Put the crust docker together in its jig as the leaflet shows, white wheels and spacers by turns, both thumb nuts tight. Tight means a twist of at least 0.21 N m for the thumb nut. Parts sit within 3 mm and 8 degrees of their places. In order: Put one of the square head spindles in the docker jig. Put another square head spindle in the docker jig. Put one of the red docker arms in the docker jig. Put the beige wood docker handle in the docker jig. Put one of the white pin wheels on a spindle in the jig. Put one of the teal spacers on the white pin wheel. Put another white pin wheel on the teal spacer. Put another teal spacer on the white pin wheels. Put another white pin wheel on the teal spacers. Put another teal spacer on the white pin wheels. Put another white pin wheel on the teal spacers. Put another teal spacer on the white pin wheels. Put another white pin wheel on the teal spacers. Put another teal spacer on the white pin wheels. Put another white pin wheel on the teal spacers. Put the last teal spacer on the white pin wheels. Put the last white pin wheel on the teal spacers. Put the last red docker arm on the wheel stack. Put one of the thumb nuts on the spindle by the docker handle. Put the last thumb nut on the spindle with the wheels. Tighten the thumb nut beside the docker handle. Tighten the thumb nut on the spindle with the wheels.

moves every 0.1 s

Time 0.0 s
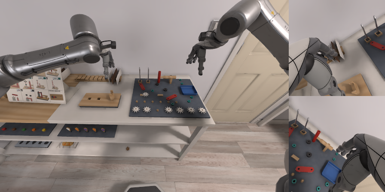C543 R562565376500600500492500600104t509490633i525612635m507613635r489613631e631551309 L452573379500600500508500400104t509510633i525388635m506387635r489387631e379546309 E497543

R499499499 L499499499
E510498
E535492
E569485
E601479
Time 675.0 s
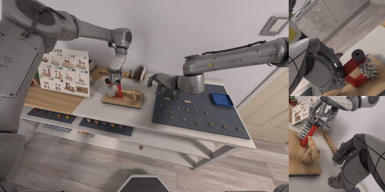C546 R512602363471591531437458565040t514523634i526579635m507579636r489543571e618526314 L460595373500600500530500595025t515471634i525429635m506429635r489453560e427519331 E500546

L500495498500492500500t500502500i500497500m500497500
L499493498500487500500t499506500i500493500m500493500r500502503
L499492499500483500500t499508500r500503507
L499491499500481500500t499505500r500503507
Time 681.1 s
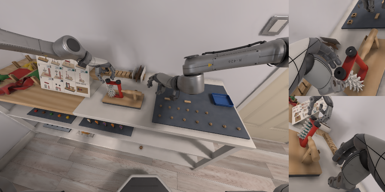C546 R512602363471591531437458565040t514523634i526579635m507579636r489543571e619526314 L445595376501600500428501431039t514477634i526422635m507422635r489457571e378507298 E500546

hold
Lt501496500i500504500m500505500
Lt501497500i500504500m500505500
Lt500497500i500504500m500505500
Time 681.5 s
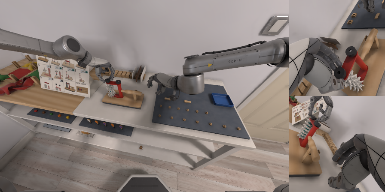C546 R512602363471591531437458565040t514523634i526579635m507579636r489543571e619526314 L445595376501600500428501431028t515472634i526428635m507428635r489457571e378507298 E500546

Lt500497500i500504500m500505500
Lt501496500i500504500m500505500
Lt500501500i500499500m500505500
Lt500497500i500501500m500501500
Lt501491498i499503499m499502498r500499498
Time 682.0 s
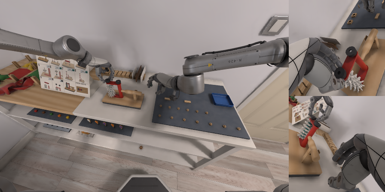C546 R512602363471591531437458565040t514523634i526579635m507579636r489543571e619526314 L445595376501600500428501431025t515472634i526430635m507432636r489457571e378507298 E500546

Lt501488497i499505499m499503498r500500497
Lt500494498i500503499m500502498r500500497
L501499498500501500500t500493498i500504499m500504499r500500497
L501499499500505500500t500491498r500500497
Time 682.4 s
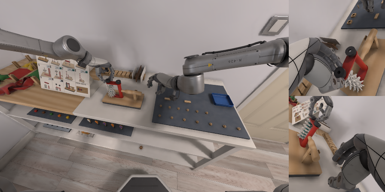C546 R512602363471591531437458565040t514523634i526579635m507579636r489543571e619526314 L445595376501600500427501432023t515470634i526430635m507432635r489456567e378507298 E500546

L500498499500510500500t500491498i499504499m500504499r500500497
L500499499500517500500t500490498i499505499m500505498r500499497
L500499499501523500500t500490498i499506499r500499497
L501499499500530500500t500489498m500506498r500499497
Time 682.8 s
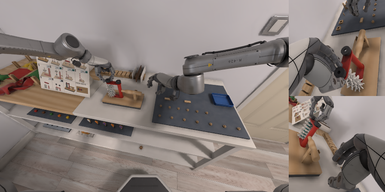C546 R512602363471591531437458565040t514523634i526579635m507579636r489543571e619526314 L445595376500600500411501454023t515470634i526430635m507432635r489456563e375514299 E500546

L501499499500535500500t501487497i499507498r500499497
L501499499500538500500t501486497m499507498
L501499499500538500500t501486496r500499499
L501500498500538500500t501486496r500499499
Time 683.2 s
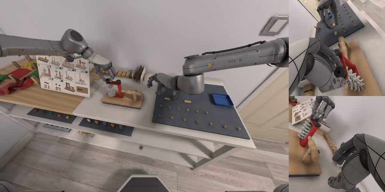C546 R512602363471591531437458565040t514523634i526579635m507579636r489543571e619526314 L445595376501600501400501506022t515469634i526430635m506433635r489454561e378524307 E500546

L501500498500538500500t500487496
L501499499499538501500t500487496
L501499499499538501500t500487496
L501499499500538501500t500487497
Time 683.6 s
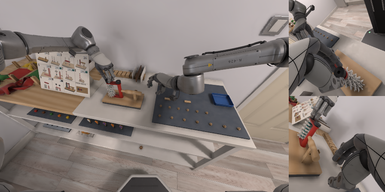C546 R512602363471591531437458565040t514523634i526579635m507579636r489543571e619526314 L445595376502600500418502558022t515469634i526430635m506433635r489454560e388529317 E500546

L501499499500538502500t500487497e538504524
L501499499500537502500t500487497
L501499499500538502500t500487497
L500500499500538502500t500487496
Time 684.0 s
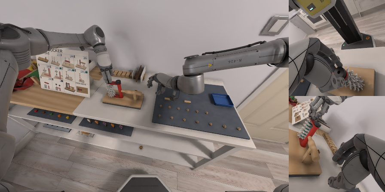C546 R512602363471591531437458565040t514523634i526579635m507579636r489543571e619526314 L445595376502600500460501592022t515470634i526431635m506433635r489454560e401530325 E500546

L500500498501538502500t500487496
L500499498501538502500t500487496
L500499499501538502500t499487497
L500499499500538502500t499487497m501506497
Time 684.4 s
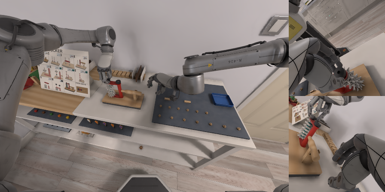C546 R512602363471591531437458565040t514523634i526579635m507579636r489543571e619526314 L445595376501600500514500599022t515470634i526431635m506433635r489454560e411529329 E500546

L500499499500538502500t499487497e524483503
L500499499501538501500t499486496e522477500
L499499499501538501500t499486496
L499499499501538501500t499486496
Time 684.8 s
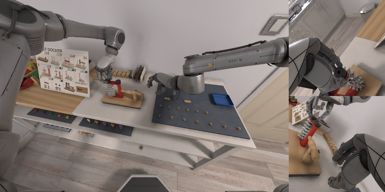C546 R512602363471591531437458565040t514523634i526579635m507579636r489543571e618526314 L445594376501600499558500581022t515470634i526431635m507433635r489454560e417520329 E500546

L499499500501538501500t499486496
L499499499501538501500t499486496
L499499499501538500500t499486496e499483493
L500499499500537500500t499486497
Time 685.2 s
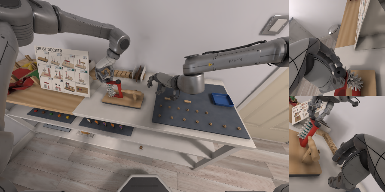C546 R512602363471591531437458565040t514523634i526579635m507579636r489543571e618526314 L444594376500600500595500532022t515470634i526431635m507433635r489454560e416513326 E500546

L500499499500537500500t499486497
L499500499501537500500t499486497
L499500499501538500500t499486496
L499499499500538500500t499486496e478495489
